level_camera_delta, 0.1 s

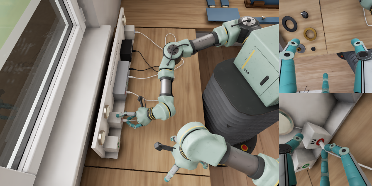R -97 924 383, -77 63 6, 63 77 -5, 42, tips 0 -73 147, 7 1 145, -7 1 144. L 121 700 134, 0 100 0, -29 0 96, 142, tips 0 82 147, 71 -41 147, -71 -41 147. Base. Camera 1690, -4 86 51, 100 4 0

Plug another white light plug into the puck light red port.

R493498502500500501499t500500500i486496492m513495493 L500500500500500500500 B500500500
